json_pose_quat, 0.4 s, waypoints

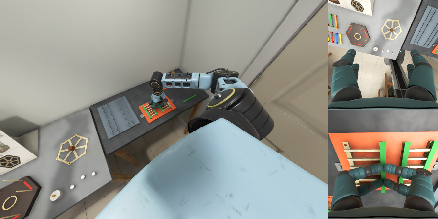R 425 -341 825, 0 0 -100, 24 97 0, 1, tips 19 -8 108, 19 9 108, -19 8 108, -19 -8 108. L 533 249 1180, 0 0 -100, 0 -100 0, 112, tips 19 66 131, 19 -66 131, -19 -66 131, -19 66 131. Base. Head -47 57. Camera 102 -52 1432, 38 -40 -84, -73 -69 0
{"right": {"position": [0.425, -0.341, 0.825], "rotation": [0.000, -0.123, -0.992, 0.000], "gripper": 0.001, "thumb": [0.019, -0.008, 0.108], "index": [0.019, 0.009, 0.108], "middle": [-0.019, 0.008, 0.108], "ring": [-0.019, -0.008, 0.108]}, "left": {"position": [0.533, 0.249, 1.180], "rotation": [0.000, -1.000, 0.000, 0.001], "gripper": 0.112, "thumb": [0.019, 0.066, 0.131], "index": [0.019, -0.066, 0.131], "middle": [-0.019, -0.066, 0.131], "ring": [-0.019, 0.066, 0.131]}, "base": [0.000, 0.000, 0.000], "head": [-0.814, 0.987]}

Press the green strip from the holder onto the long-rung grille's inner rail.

{"right": {"position": [0.426, -0.341, 0.816], "rotation": [0.001, -0.119, -0.993, 0.000], "gripper": 0.000, "thumb": [0.019, -0.007, 0.107], "index": [0.019, 0.006, 0.107], "middle": [-0.019, 0.005, 0.106], "ring": [-0.019, -0.006, 0.106]}, "head": [-0.813, 0.987]}
